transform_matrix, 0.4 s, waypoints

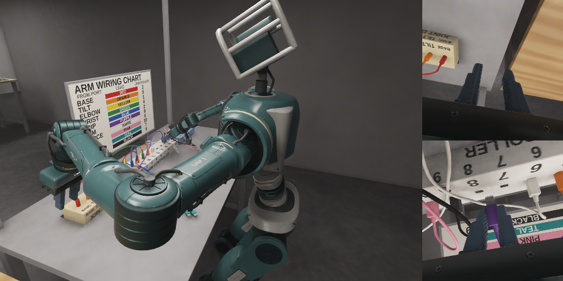R 559 -278 104, 79 1 -62, -1 100 0, 15. L 446 410 213, 34 0 -94, 0 100 0, 30. Base. Camera -63 753 598, 30 -87 -39, -94 -33 3
right matrix: -0.617 -0.008 0.787 0.559 -0.003 1.000 0.007 -0.278 -0.787 0.002 -0.617 0.104; gripper: 0.015
left matrix: -0.941 0.001 0.339 0.446 0.000 1.000 -0.003 0.410 -0.339 -0.003 -0.941 0.213; gripper: 0.030
base: 0.000 0.000 0.000

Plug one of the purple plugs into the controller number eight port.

right matrix: -0.602 -0.008 0.799 0.563 -0.006 1.000 0.006 -0.274 -0.799 -0.001 -0.602 0.099; gripper: 0.000
left matrix: -0.938 0.000 0.346 0.446 -0.002 1.000 -0.007 0.410 -0.346 -0.007 -0.938 0.213
